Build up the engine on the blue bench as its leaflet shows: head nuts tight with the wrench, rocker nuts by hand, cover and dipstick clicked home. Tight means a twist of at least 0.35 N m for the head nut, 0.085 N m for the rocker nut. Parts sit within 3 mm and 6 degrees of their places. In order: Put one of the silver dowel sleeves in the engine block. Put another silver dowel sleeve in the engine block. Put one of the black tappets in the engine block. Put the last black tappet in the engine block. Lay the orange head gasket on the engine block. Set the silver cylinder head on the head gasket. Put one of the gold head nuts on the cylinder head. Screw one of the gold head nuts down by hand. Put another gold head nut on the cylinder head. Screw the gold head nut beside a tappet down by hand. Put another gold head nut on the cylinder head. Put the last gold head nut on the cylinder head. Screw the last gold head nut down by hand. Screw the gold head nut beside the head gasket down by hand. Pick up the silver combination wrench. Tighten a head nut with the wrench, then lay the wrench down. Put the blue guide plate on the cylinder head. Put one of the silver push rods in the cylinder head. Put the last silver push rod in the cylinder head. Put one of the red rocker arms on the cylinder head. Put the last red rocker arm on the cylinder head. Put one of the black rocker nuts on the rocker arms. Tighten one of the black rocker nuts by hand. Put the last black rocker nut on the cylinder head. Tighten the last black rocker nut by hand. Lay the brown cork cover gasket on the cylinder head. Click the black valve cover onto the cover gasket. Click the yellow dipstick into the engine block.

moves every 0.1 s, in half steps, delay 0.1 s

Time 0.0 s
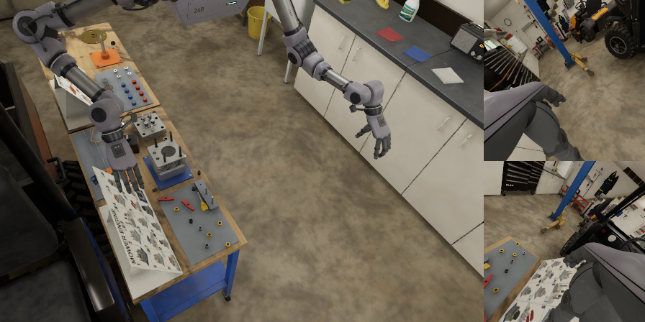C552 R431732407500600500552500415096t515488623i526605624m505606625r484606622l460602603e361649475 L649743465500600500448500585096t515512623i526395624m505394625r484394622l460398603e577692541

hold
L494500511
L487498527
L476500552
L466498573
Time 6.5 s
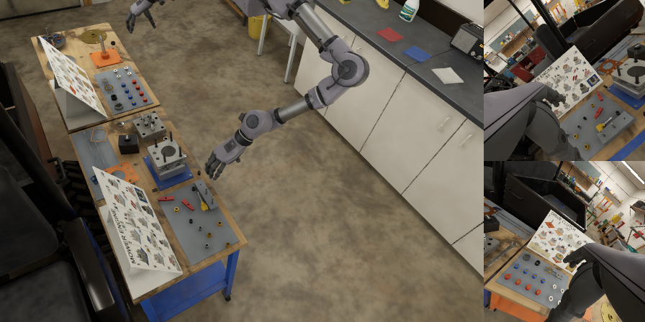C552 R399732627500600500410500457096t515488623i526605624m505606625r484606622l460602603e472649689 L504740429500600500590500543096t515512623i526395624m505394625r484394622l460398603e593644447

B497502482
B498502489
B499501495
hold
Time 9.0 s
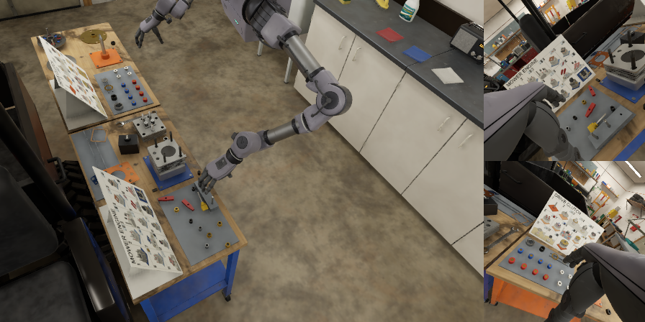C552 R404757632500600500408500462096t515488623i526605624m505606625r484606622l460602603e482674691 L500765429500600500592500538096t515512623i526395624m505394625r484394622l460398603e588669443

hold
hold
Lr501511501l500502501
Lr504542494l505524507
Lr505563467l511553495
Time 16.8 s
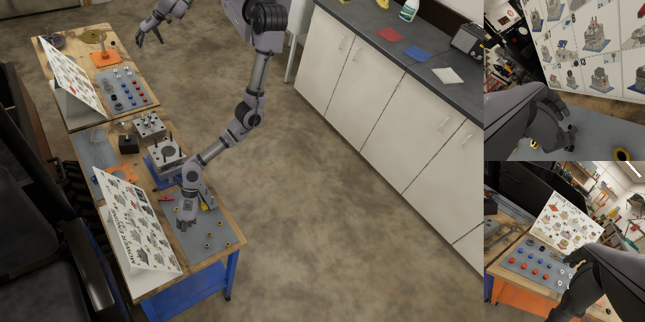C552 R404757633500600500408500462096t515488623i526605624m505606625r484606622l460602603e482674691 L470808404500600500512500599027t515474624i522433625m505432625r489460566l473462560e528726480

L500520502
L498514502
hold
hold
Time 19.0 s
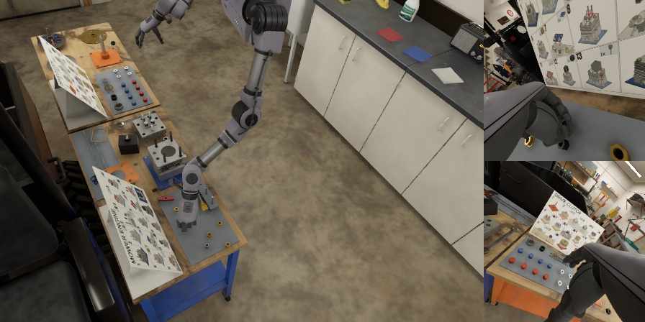C552 R404757633500600500408500462096t515488623i526605624m505606625r484606622l460602603e482674691 L470812405500600500512500599005t515463624i521444625m505442625r489460562l473462556e525725480

L502474500r500499497l500500498
L502462500
L500462498r500499497l500499498
L500472498
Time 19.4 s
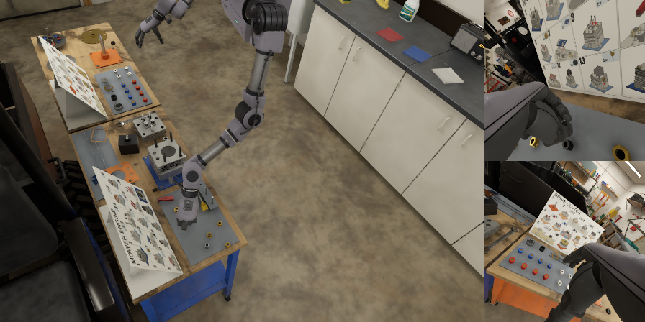C552 R404757633500600500408500462096t515488623i526605624m505606625r484606622l460602603e482674691 L470807405500600500512500599005t515463624i521444625m505442625r488459558l473462554e529726480

L500484498
L500494500r500499499l500499498
hold
hold
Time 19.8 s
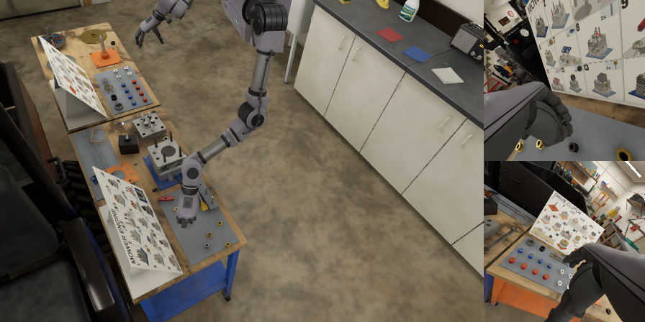C552 R404757633500600500408500462096t515488623i526605624m505606625r484606622l460602603e482674691 L470803405500600500512500599005t515463624i521444625m505442625r488458556l473461552e531726480

L499494506500506500500
L499484515500514500500
L499474523500524500500
L498468527500532500500
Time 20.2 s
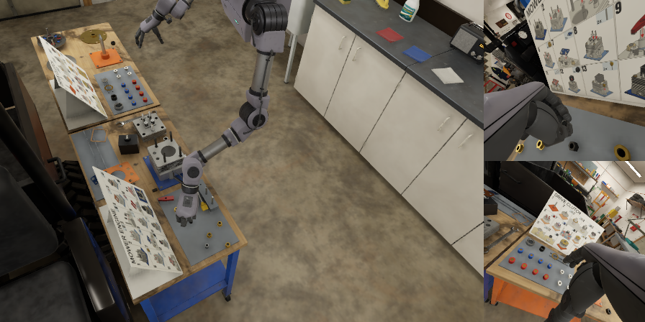C552 R404757633500600500408500462096t515488623i526605624m505606625r484606622l460602603e482674691 L470801406500600500516500599005t515463624i521444625m505442625r488458556l472461551e533726481

L496466529500534500500
L496464529500534500500
L496464529502536500500
L498462529502536502500
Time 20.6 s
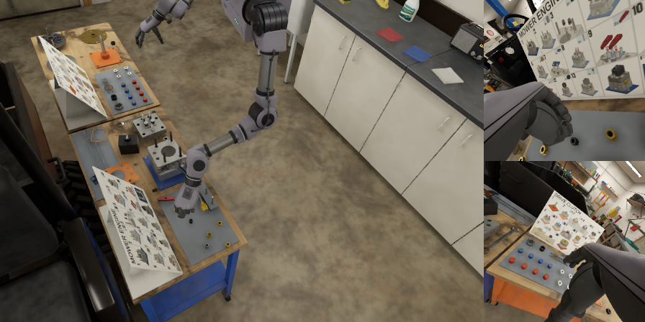C552 R404757633500600500408500462096t515488623i526605624m505606625r484606622l460602603e482674691 L469795412501600499538500592005t515463624i521444625m505442625r488458556l472461551e542727482

L498464527502534502500
L498464527500534500500
L496464529500534500500
L496464531500534500500
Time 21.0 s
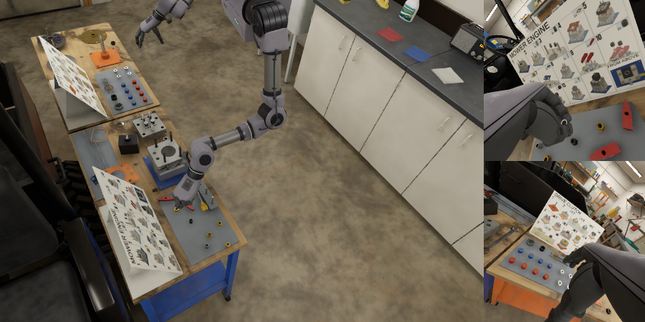C552 R404757633500600500408500462096t515488623i526605624m505606625r484606622l460602603e482674691 L469787418500600500560500580005t515463624i521444625m505442625r488458556l472461551e551725482

L498464529502534500500
L498464529502534500500
L498464529502536500500
L498464529502536502500
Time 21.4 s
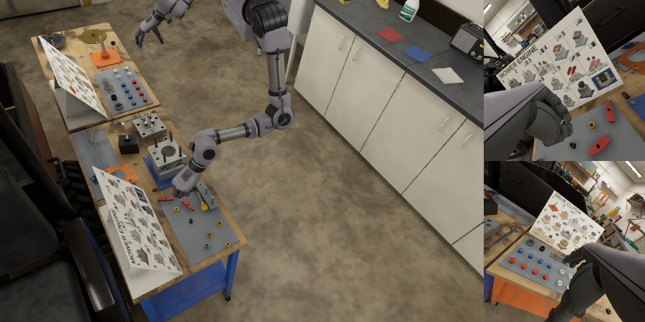C552 R404757633500600500408500462096t515488623i526605624m505606625r484606622l460602603e482674691 L468779424501600499578500563005t515463624i521444625m505442625r488458556l472461551e558723480

L496464529500534502500
L495466534500534500500
L495474542502534500500
L494480550502534500500
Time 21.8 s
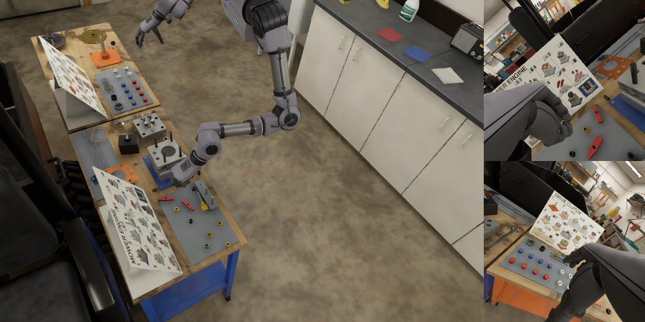C552 R404757633500600500408500462096t515488623i526605624m505606625r484606622l460602603e482674691 L467772431500600499591500541005t515463624i521444625m505442625r488458556l472461551e563720476

L494486559502534500500
L491490565502534500500
L492490567502534500500
L491490565500534500500
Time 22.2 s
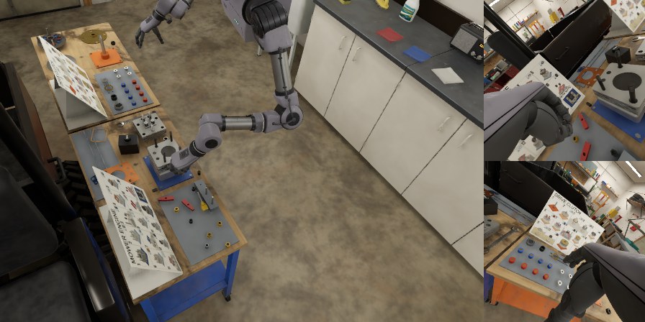C552 R404757633500600500408500462096t515488623i526605624m505606625r484606622l460602603e482674691 L466768443500600499599500517005t515463624i521444625m505442625r488458556l472461551e564720478

L489488566500534500500
L488488568502534500500
L488492570502534500500
L489496572502534500500
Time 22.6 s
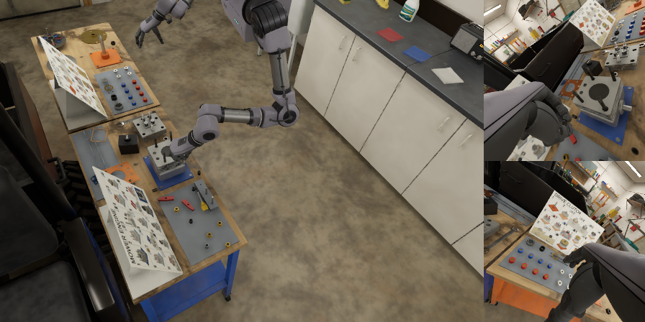C552 R404757633500600500408500462096t515488623i526605624m505606625r484606622l460602603e482674691 L464766456500600499600500493005t515463624i521444625m505442625r488458556l472461551e562724485

L485502573502530500500
L481506565502524500500
L484508550500516500500
L489508533500510500500
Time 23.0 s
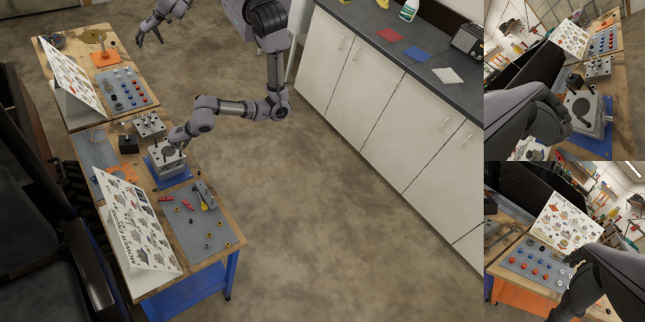C552 R404757633500600500408500462096t515488623i526605624m505606625r484606622l460602603e482674691 L461766471500600500596500472005t515463624i521445625m505442625r488458556l472461551e555728498

L494506518
L497502507
hold
Lt500487495m500509496r500499500l500499500
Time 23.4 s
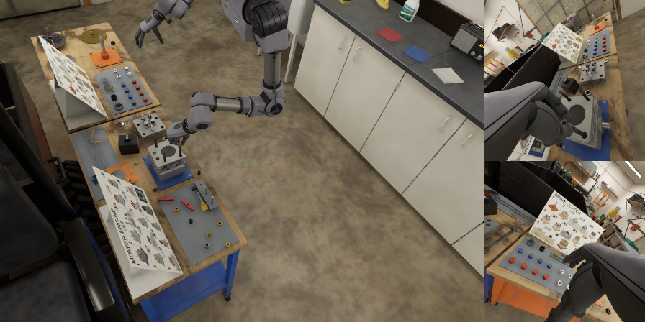C552 R404757633500600500408500462096t515488623i526605624m505606625r484606622l460602603e482674691 L459767476500600500595500468005t515463624i521445625m505442625r488458556l472461551e551729504

hold
hold
L502502500
L504504501
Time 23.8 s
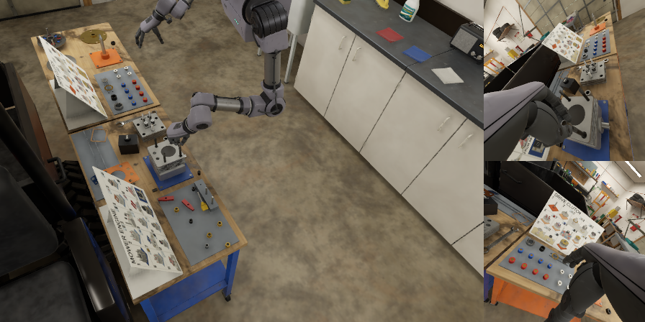C552 R404757633500600500408500462096t515488623i526605624m505606625r484606622l460602603e482674691 L459767476500600500595500468005t514463624i521445625m505442625r488457556l472460551e552729504

L504506501
L502508500
L500508500
L502508500
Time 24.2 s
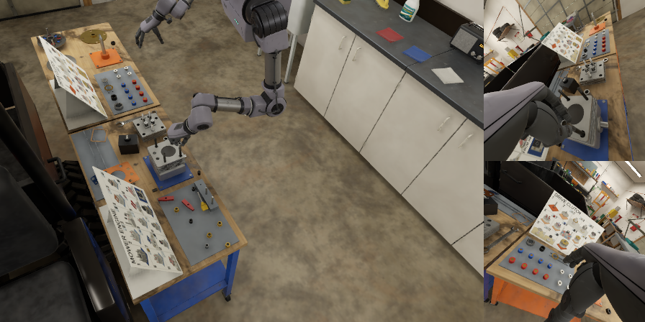C552 R404757633500600500408500462096t515488623i526605624m505606625r484606622l460602603e482674691 L460769476500600500595500468005t514464624i521445625m505442625r488457556l472460551e552729504

L502508500t502486496i500506498
L502508500
L500510502
L500510502t503484494i500504498
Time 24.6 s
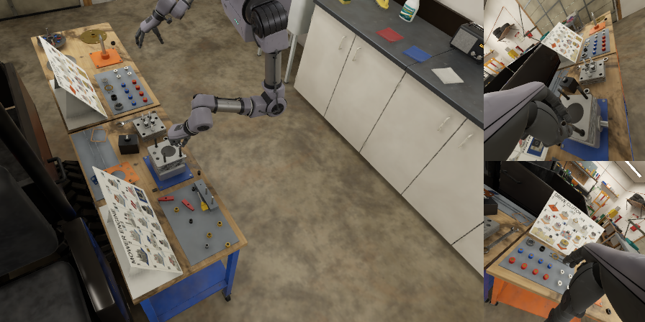C552 R404757632500600500408500462096t515488623i526605624m505606625r484606622l460602603e482674691 L460769475500600500595500468005t514464624i521446625m505443624r488457556l472460551e553729504

L500510502
hold
Lt501486495i500505498
hold
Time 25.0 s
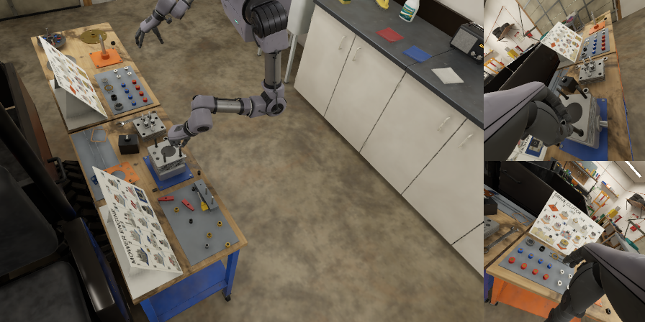C552 R404757633500600500408500462096t515488623i526605624m505606625r484606622l460602603e482674691 L460771476500600500595500468004t515463624i521445624m505442625r488457556l472460551e552729504

hold
L502504500
L502510500
L502516500
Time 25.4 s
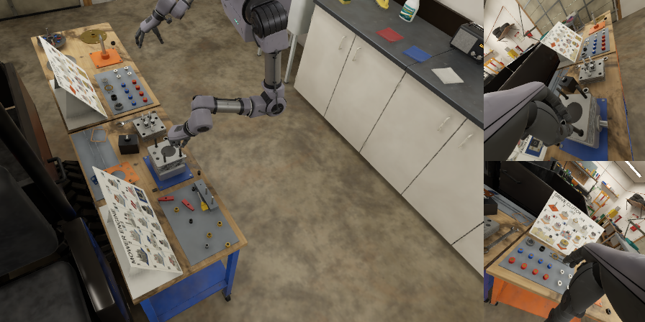C552 R404757633500600500408500462096t515488623i526605624m505606625r484606622l460602603e482674691 L460771476500600500595500468004t515463624i521445624m505442625r488457556l472460551e552729504

L502522500
L502524500
L502522500
L502522500
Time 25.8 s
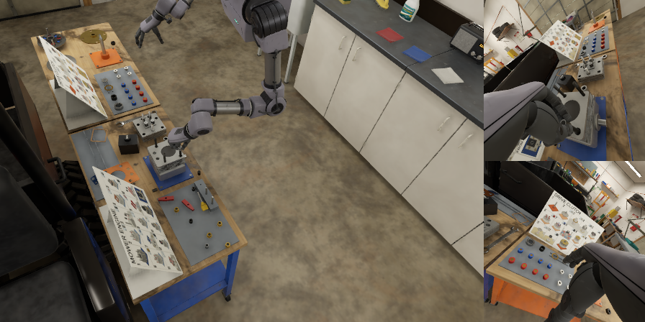C552 R404757633500600500408500462096t515488623i526605624m505606625r484606622l460602603e482674691 L460775476500600500595500468004t515463624i521445624m505442625r488457556l472460551e552729505

L502522500
L502522500t500487495m500510495
L502522500
L502524500
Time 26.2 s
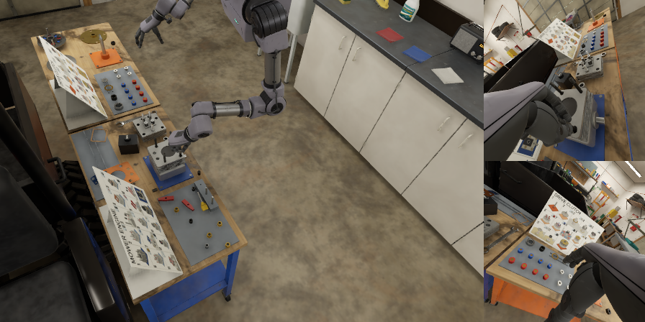C552 R404757633500600500408500462096t515488623i526605624m505606625r484606622l460602603e482674691 L460780476500600500595500468004t515463624i521445624m505442625r488457556l472460551e552729505

L502522500
L502520500
L502518500
L502514500
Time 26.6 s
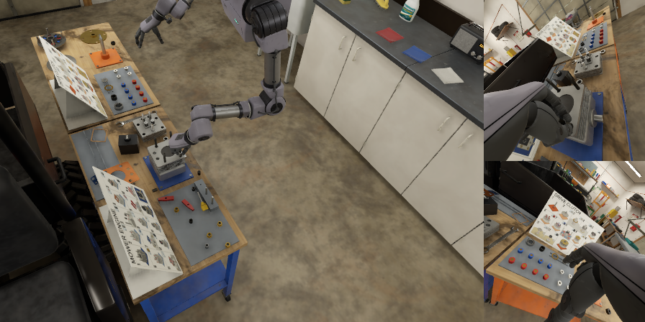C552 R404757633500600500408500462096t515488623i526605624m505606625r484606622l460602603e482674691 L460784476500600500595500468004t515463623i521445624m505441625r488457556l472460551e552729506

L502510500
L502506500
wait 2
Lt500493498i500502499m500505498
Lt500501500i500501500m500501500
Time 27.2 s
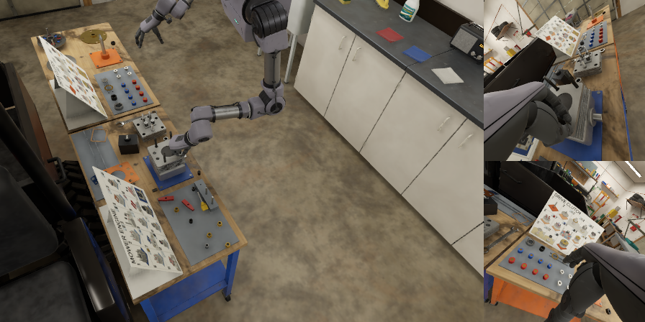C552 R404757633500600500408500462096t515488623i526605624m505606625r484606622l460602603e482674691 L460786476500600500595500468004t515463623i521445624m505442625r488457556l472460551e552729506

Li500499500m500499500
Lt500501500
Lt500501500i500499500
Li500499500m500500499
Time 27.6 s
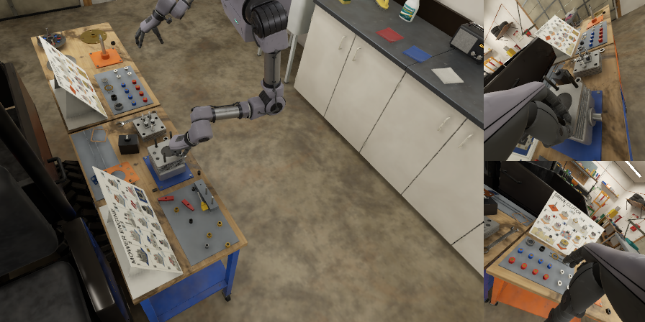C552 R404757633500600500408500462096t515488623i526605624m505606625r484606622l460602603e482674691 L460786476500600500595500468008t514464624i521444625m505439625r488457556l472460551e552729506

Lt500505500i501495500m500496500
Lt500508500i501488500m500491500r500502504l500501504
Lt501508500i501487500m500491500r500501505l501503505
Li501493500m500496500r500501505l501502506
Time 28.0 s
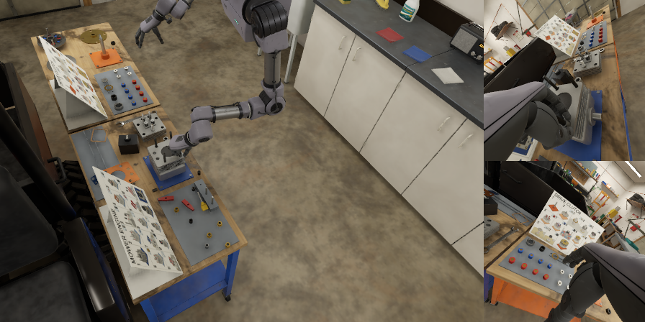C552 R404757633500600500408500462096t515488623i526605624m505606625r484606622l460602603e482674691 L460786476500600500595500468017t514469624i522438625m505435625r488457557l472460552e552729506

Li500499500m500501500r500501505l500501504
Lt500501501r500501505l500500503
Lr500501504l500500502
Lr500501502
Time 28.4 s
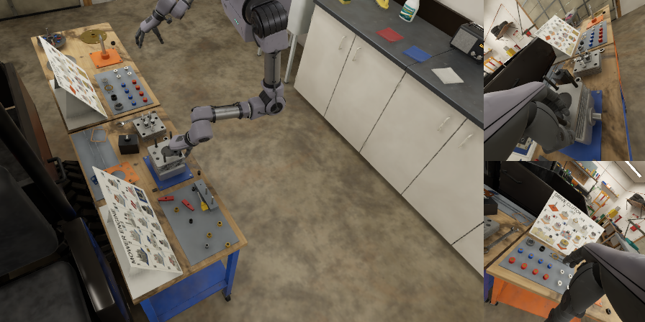C552 R404757633500600500408500462096t515488623i526605624m505606625r484606622l460602603e482674691 L460786476500600500595500468027t515474624i522432625m505432625r489459564l473462558e552729506

hold
hold
L500488500
L500474500
L500456500
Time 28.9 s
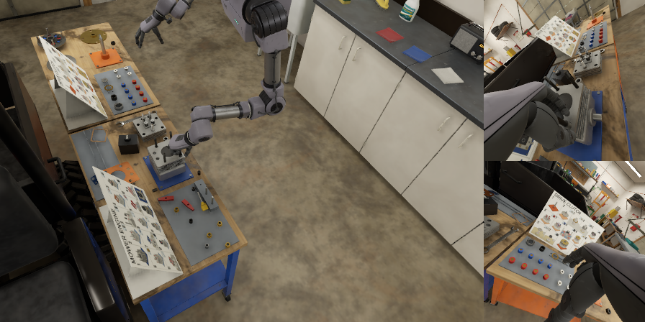C552 R404757633500600500408500462096t515488623i526605624m505606625r484606622l460602603e482674691 L460784476500600500595500468027t515474625i522432625m505432625r489460566l473462559e552729506

L500444500
L500436500
L500438500
L500452500
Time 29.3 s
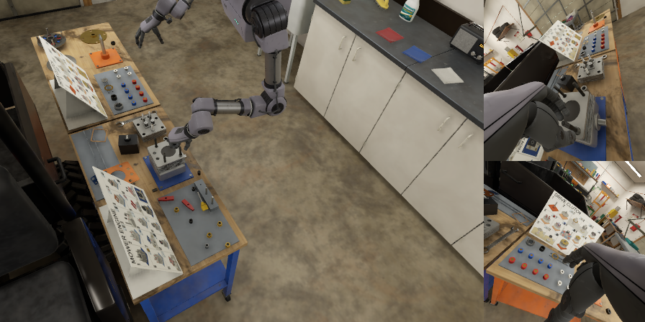C552 R404757633500600500408500462096t515488623i526605624m505606625r484606622l460602603e482674691 L460773476500600499595500468027t515474625i522432625m505432625r489460566l473462559e553729505

L500470500
L500488500
hold
hold
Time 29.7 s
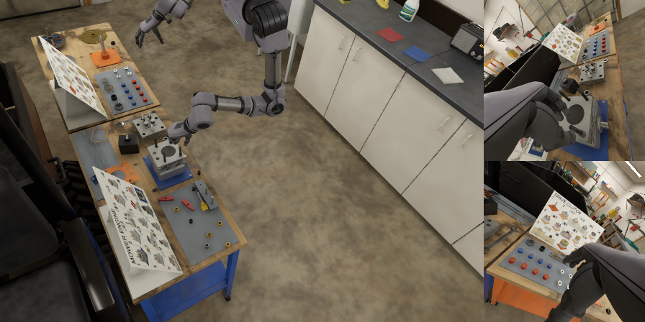C552 R404757633500600500408500462096t515488623i526605624m505606625r484606622l460602603e482674691 L460767476500600500595500468027t515474625i522432625m505432625r489460566l473462559e553729504

L506500482500492500500
L516500462500484500500
L529500434500476500500
L534500419500470500500
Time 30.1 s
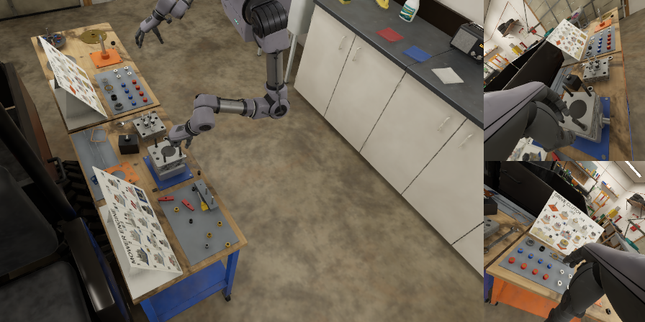C552 R404757633500600500408500462096t515488623i526605624m505606625r484606622l460602603e482674691 L462767471500600500597500475027t515474625i522432625m505432625r489460566l473462559e555728500

L538500412500466500500
L538500412500464500500
L538504412500464500500
L535508413498466500500
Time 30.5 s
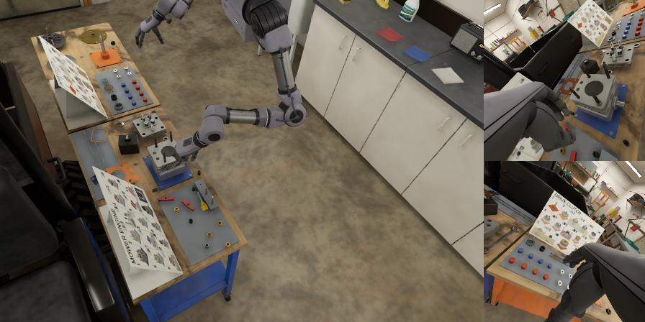C552 R404757633500600500408500462096t515488623i526605624m505606625r484606622l460602603e482674691 L470767453501600500600499499027t515474625i522432625m505432625r489460566l473462559e568720482

L533516413498468500500
L531524414498468500500
L529532416500468500500
L528536418500468500500
